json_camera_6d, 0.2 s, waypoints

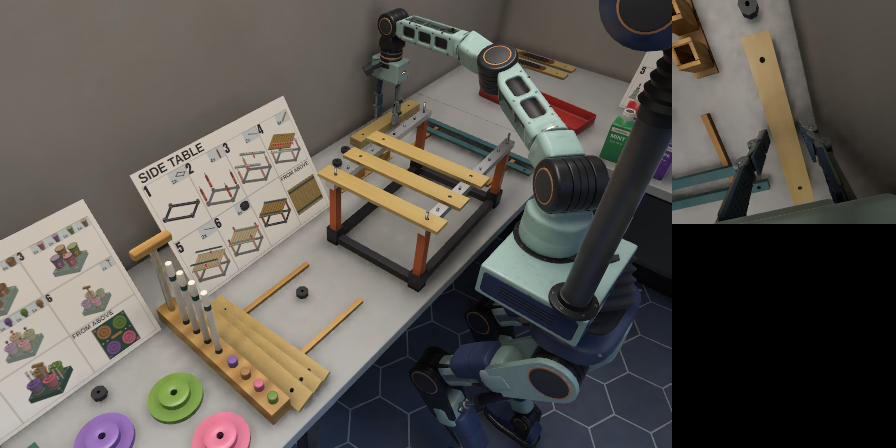R 157 -338 1622, 0 74 67, -74 -45 50, 52. Base. Camera 880, 0 -74 -67
{"arm": {"position": [0.157, -0.338, 1.622], "rotation": [-0.670, 0.495, -0.553, -0.742, -0.449, 0.498], "gripper": 0.052}, "base": [0.000, 0.000, 0.000]}

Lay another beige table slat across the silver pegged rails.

{"arm": {"position": [0.157, -0.338, 1.621], "rotation": [-0.670, 0.495, -0.553, -0.742, -0.449, 0.497], "gripper": 0.012}, "base": [0.000, 0.000, 0.000]}
